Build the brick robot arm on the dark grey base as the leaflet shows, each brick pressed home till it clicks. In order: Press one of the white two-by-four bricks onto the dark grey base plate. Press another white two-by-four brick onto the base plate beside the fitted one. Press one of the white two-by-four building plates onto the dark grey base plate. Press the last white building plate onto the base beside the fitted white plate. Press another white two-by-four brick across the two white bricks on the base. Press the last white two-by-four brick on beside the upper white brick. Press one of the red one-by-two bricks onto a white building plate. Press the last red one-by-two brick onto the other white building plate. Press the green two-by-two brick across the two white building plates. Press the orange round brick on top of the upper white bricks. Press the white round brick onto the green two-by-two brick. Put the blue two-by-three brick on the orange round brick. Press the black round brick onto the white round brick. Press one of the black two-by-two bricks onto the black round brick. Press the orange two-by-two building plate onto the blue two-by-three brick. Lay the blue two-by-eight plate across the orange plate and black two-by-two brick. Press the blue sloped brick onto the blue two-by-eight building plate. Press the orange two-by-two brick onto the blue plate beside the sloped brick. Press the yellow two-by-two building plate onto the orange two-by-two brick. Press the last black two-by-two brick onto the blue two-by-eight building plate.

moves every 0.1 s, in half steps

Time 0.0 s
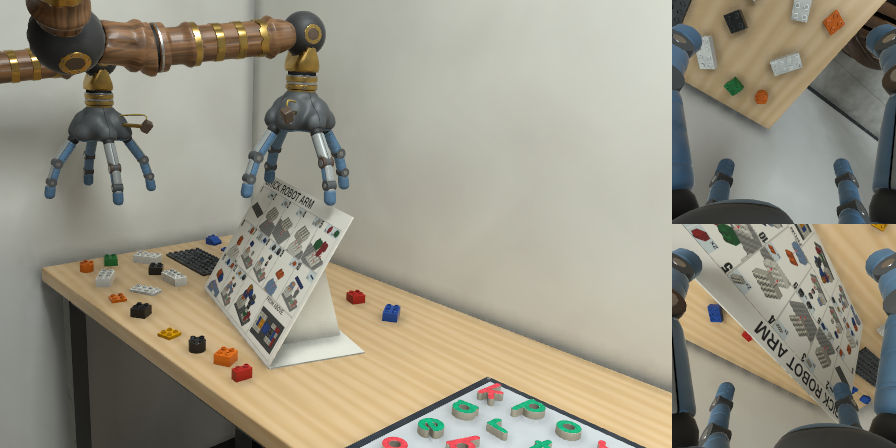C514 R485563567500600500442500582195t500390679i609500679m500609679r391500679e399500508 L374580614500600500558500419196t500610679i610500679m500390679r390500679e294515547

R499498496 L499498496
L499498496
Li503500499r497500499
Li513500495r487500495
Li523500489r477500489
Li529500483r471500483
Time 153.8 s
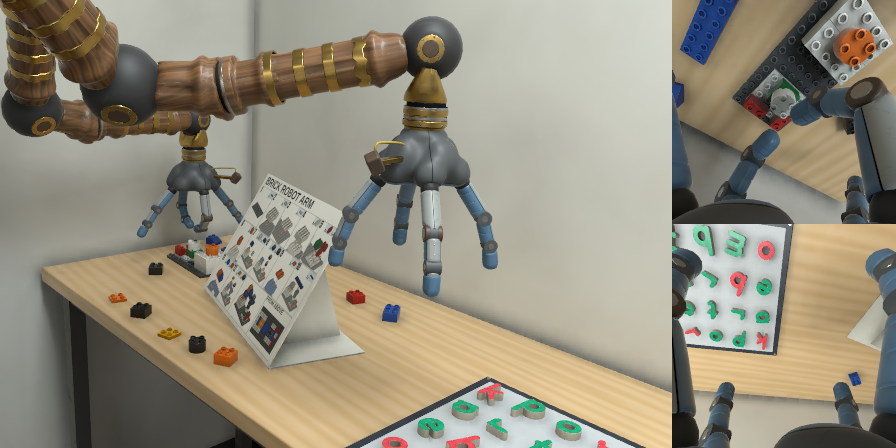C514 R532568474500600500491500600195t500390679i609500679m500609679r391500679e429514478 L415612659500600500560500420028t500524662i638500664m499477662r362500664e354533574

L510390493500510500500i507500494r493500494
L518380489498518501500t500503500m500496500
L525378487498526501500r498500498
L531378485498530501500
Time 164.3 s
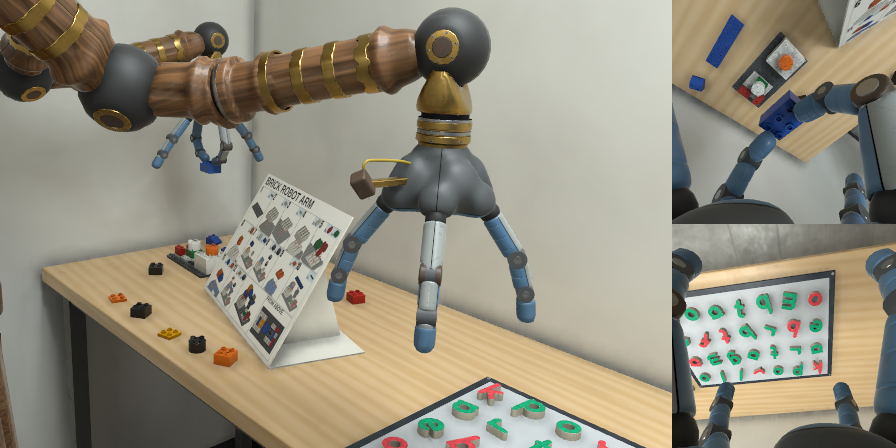C514 R531568433500600500517500599195t500390679i609500679m500609679r391500679e434514464 L428570642500600499562500422034t500527663i633500667m500474663r366500668e351518575

L501610497502500499500
L501608497
L498602497
L498586497
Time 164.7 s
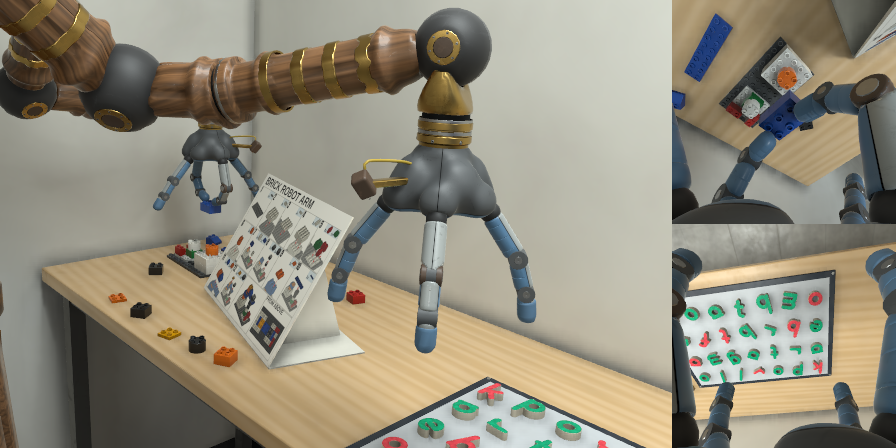C514 R532568433500600500517500599195t500390679i609500679m500609679r391500679e434514464 L428595642500600499563499422034t500527663i633500667m500474663r366500668e354525569

L499570498
L499564498
L499558498
L498534497
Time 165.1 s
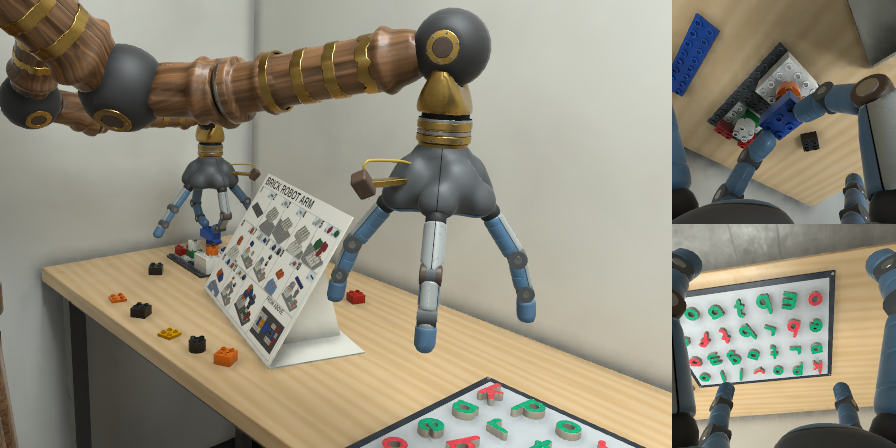C514 R532568433500600500517500599195t500390679i609500679m500609679r391500679e434514464 L428610642500600499562499422034t500527663i633500667m500474663r366500668e358529566

L498508497
hold
hold
L500504500
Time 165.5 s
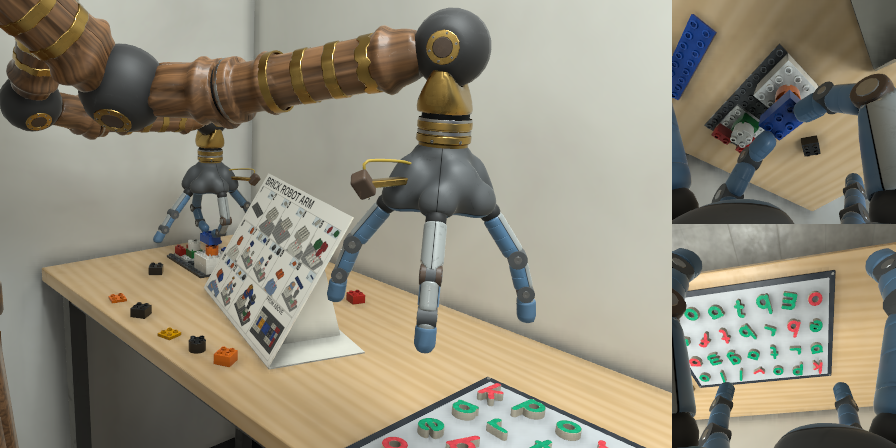C514 R532568433500600500517500599195t500390679i609500679m500609679r391500679e434514464 L428611642500600500562500422034t500527663i633500667m500474663r366500668e358530566

L501508502500502500500
L498506501
L495502499
L495500496
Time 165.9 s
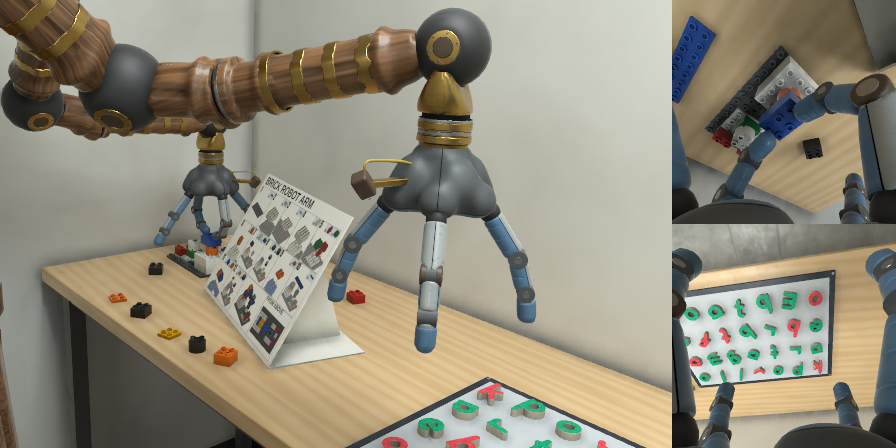C514 R532568433500600500517500599195t500390679i609500679m500609679r391500679e434514464 L429613643500600500562500421034t500527663i633500667m500474663r366500668e358530566

L497502495
L498510497
L499520498
L499518498
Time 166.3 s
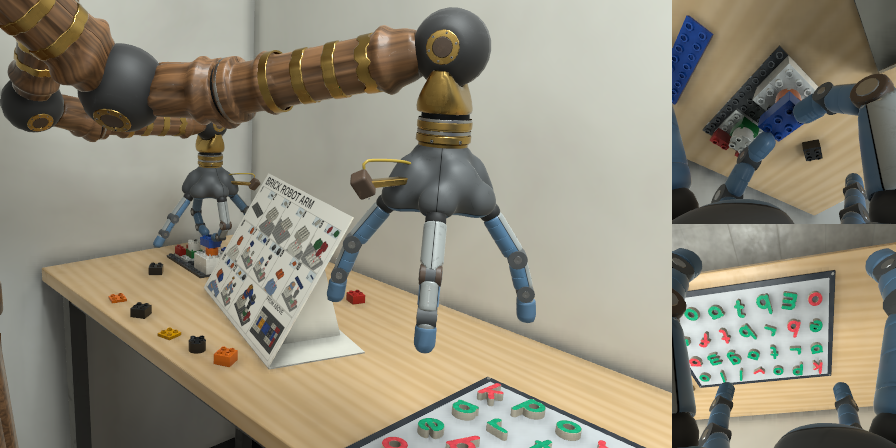C514 R532568433500600500517500599195t500390679i609500679m500609679r391500679e434514464 L429615642500600500562500421034t500527661i633500667m500473662r366500668e359530566

hold
hold
L497502499t500498501m500505499r499500499e500496507
L497492499t500498500m500505498
